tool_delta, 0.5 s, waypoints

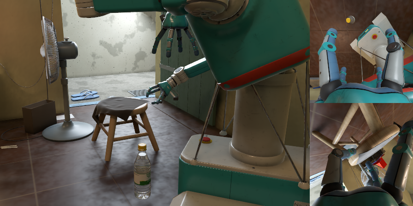R -20 422 1499, -78 58 -23, -55 -82 -17, 36, tips 0 -25 123, 96 0 109, 0 25 123, -95 0 110. L 67 108 975, 0 100 0, 33 0 94, 126, tips 0 73 123, 73 0 123, 0 -73 123, -73 0 123. Camera 670, 0 28 96, 100 -1 0

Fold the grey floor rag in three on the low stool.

R500499516500500500499t500502500i500500500m500499500r499500499 L500501501
